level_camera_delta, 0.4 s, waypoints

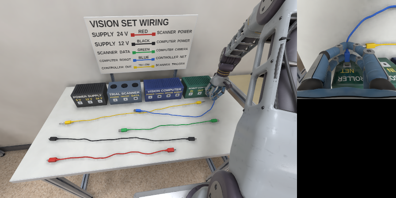R 398 504 563, -1 100 -7, -99 -2 -14, 0, tips 18 -4 146, 18 6 146, -18 14 146, -18 -11 146. Base. Head -7 43. Camera 1392, 0 68 73, 100 0 0

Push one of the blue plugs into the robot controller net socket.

R499500511500500500500t500532477i500457465m500456469r500542469 B500500500 E496499
